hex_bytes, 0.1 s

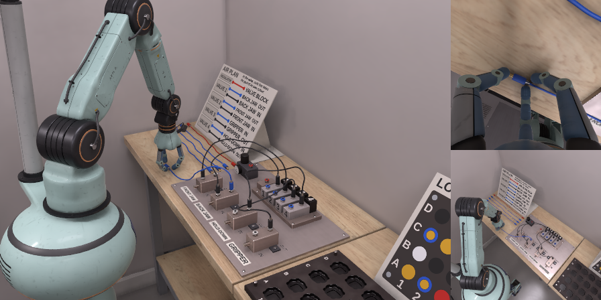R -216 747 1411, -5 99 11, 43 12 -89, 34, tips 0 -39 146, 15 10 147, -15 8 147. Camera 755, -1 44 90, 100 2 0

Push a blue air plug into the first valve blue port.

800800800800800800CBE80080080080080080081E7EE800
